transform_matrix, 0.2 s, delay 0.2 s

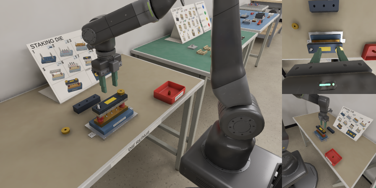R 498 157 159, -1 0 -100, 12 -99 0, 50. Base. Camera -36 546 544, 57 -61 -54, -73 -68 0
matrix: 0.992 0.125 -0.006 0.498 0.125 -0.992 -0.002 0.157 -0.007 0.002 -1.000 0.159; gripper: 0.050
base: 0.000 0.000 0.000

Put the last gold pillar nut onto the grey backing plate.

matrix: 0.914 0.405 -0.004 0.525 0.405 -0.914 -0.004 0.238 -0.005 0.002 -1.000 0.139
